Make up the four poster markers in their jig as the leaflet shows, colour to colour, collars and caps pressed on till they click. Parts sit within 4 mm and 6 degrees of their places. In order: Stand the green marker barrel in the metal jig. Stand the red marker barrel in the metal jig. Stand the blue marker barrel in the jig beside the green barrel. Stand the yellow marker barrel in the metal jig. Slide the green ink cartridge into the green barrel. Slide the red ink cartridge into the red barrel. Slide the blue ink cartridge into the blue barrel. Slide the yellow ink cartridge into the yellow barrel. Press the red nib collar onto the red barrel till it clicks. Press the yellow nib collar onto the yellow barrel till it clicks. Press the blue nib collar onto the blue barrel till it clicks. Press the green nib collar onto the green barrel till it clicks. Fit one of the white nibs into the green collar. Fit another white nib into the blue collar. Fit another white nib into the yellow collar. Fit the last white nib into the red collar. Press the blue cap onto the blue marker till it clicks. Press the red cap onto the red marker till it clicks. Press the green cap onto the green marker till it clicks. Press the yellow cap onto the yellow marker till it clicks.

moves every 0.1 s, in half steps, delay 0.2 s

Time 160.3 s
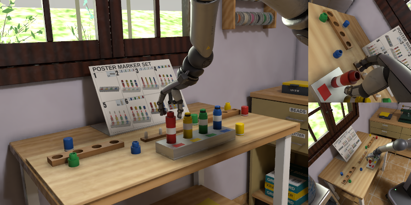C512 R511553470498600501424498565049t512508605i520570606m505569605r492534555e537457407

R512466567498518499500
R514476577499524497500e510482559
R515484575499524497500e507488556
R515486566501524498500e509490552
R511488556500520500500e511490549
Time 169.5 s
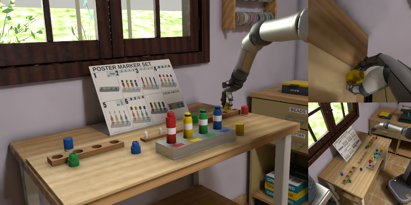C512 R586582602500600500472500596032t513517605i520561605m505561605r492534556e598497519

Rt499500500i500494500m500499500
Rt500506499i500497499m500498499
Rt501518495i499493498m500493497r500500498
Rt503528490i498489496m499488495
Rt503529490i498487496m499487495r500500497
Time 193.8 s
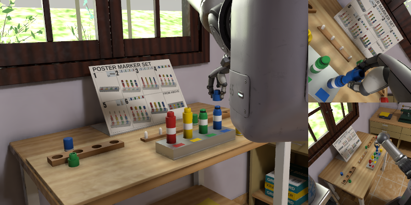C512 R553549501500600500441500581023t513520604i519557606m505555605r491536547e525463443

hold
hold
hold
hold
R500502496501500503500
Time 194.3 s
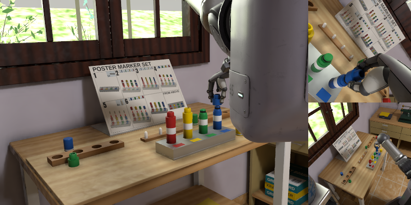C512 R553552501499600500441499581023t513520604i519557606m505555605r491536547e526465444

R500506496e499514506
R500510496501500503500e496518507
R502510496501500503500e495520506
R502508496
R499506497t503528490i499483494
R499508497
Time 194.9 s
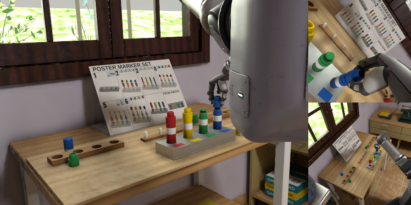C512 R554554501497600501441498580023t513520604i519557606m505555605r491536547e525467445

R499508497
R499508497
R499506497
R499506497
R499504497
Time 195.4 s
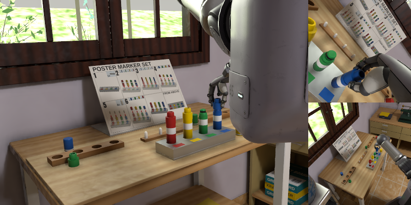C512 R554556501497600501441497580022t512520604i521556606m505555605r491536547e526469445

R499504497
R499504497
R499504497
R499504497t506527490
R499504497
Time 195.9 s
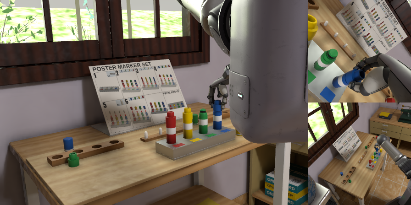C512 R554557501497600501441498580022t511521604i522556606m505555605r491536547e526469446

R498504499
R498504499
R498506499t506528490i496483494
hold
R499508497
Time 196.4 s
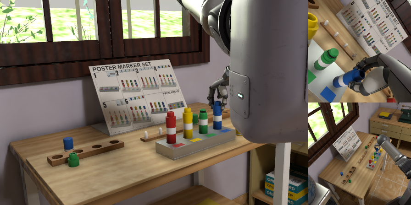C512 R554558501497600501441497580022t511521604i522556606m505555605r491536547e526470446

R501510498
R501510498
R498498499
R499498497
hold
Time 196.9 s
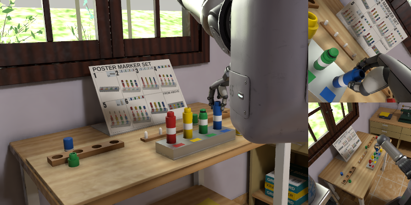C512 R554558501497600502440497580022t512520604i520556606m505555605r491536547e527470446

hold
hold
hold
hold
R501498498
R501496498
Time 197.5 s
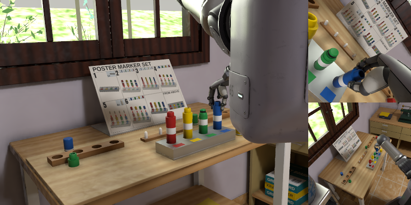C512 R554558501497600501441497580022t513520604i520556606m505555605r491536547e526470446

R499494497
R499492497
R499490497
hold
hold
hold
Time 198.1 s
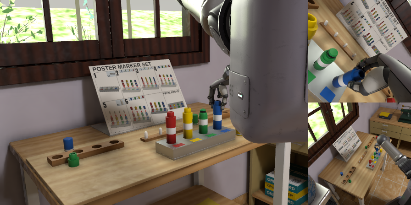C512 R554557501497600501441497580022t513520604i520556606m505555605r491536547e526469446

hold
R498498499
R498500499
R498502499
hold
R496502498
R497502496
R497502496
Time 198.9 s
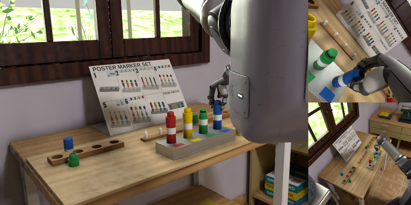C512 R554558501497600501441497580022t513520604i520556606m505555605r491536547e526470446

hold
hold
Rt505527491m500489495
Rt502513497i499492498m500495498
Rt499500500i500501500m500501500
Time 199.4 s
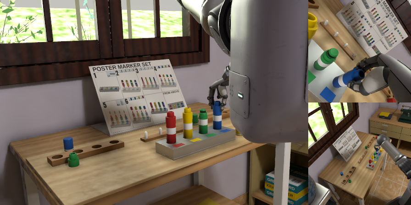C512 R554558501497600501441497580022t513520604i520556606m505555605r491536547e526470446

Rt500499500i500502500m500502500
Rt500497500i500503500m500503500
Rt500496500i500503500m500504500
Rt500492499i499508499m500509500r500499502
Rt500491500i499511499m500512500r500499504
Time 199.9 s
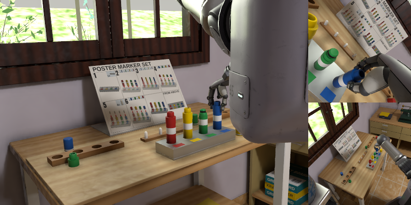C512 R554558501497600501441497580028t513518605i521559606m505557605r491536547e526470446

Ri500508500r500499504
Rt500497500i500504500r501499505
Rr501499504
Rr500499504
hold
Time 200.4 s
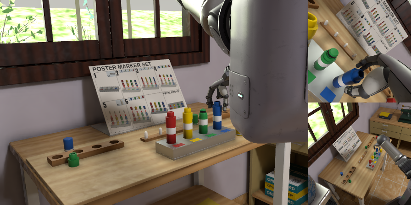C512 R554558501497600501441497580048t513509604i520570605m505569605r491534552e526470446

hold
R499486497
R499470497
R499450497
R496438495
R472440488500498500500
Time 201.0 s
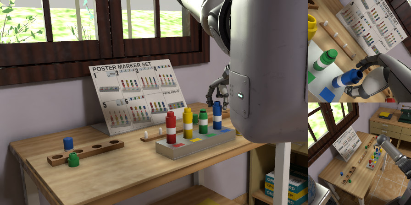C512 R554557501497600501441497580048t513509604i520570605m505569605r491533555e526469446

R444450477500492500500t500504500i500496500m501496500
R422468468500484500500t500507500i500497500m500497500
R409484462501478498500t500503500i500497500m500497500
R406494460501474498500t500508499i500496499m500496499
R404500459498472499500t500499500i500499500m500499500
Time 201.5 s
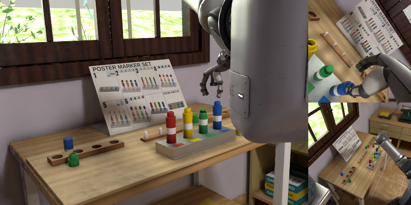C512 R548546499497600501439497579044t513511604i520568605m505568605r491533555e519461440

R403502461498472499500
R401504460500472500500
R399504461500472500500
R397504460500472500500
R398502458500472500500e463488467
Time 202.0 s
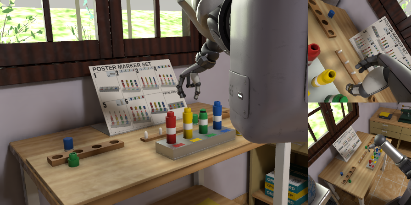C512 R526545489498600500423498564039t513514604i520566605m505565605r491533555e511454432

R401500457500472500500
R403500456500472500500
R406500455500472500500
R408500456498472499500
R410498457498472499500
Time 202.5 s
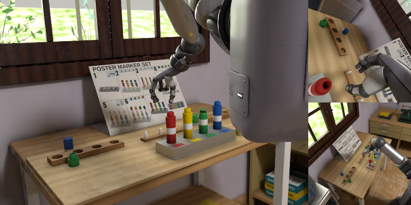C512 R504546481498600500411498546040t513513604i520566605m505565605r491533555e504451425

R408498461500472500500
R406498460500474500500e471502469
R403498461500474500500e468506470
R401500461500472500500e467510472
R401500461500472500500e470512475
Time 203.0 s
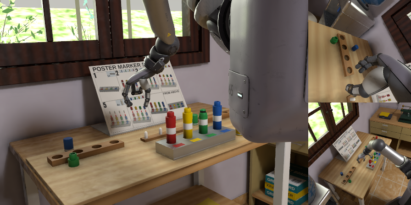C512 R484546472499600500404499527040t513513604i520566605m505565605r491533555e498450418

R401500460500472500500e470514475
R401498460500472500500
R404500459500472500500
R405504462500476500500
R410514464500480500500
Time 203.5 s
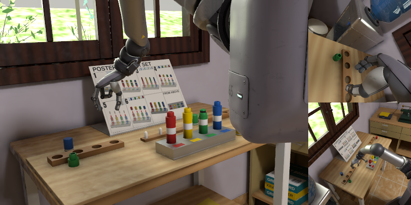C512 R463547463500600499400500506040t513513604i520566605m505565605r491533555e492452411

R418530466502486501500e467538490
R428548469
R443568475
R460580481
R479582489
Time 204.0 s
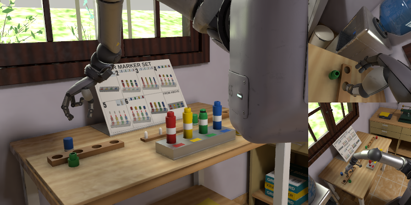C512 R444552456500600500400500492040t513513604i520566605m505565605r491533555e485459408

R492576494e485556519
R497564496
R499552497
R501536498
R501522498
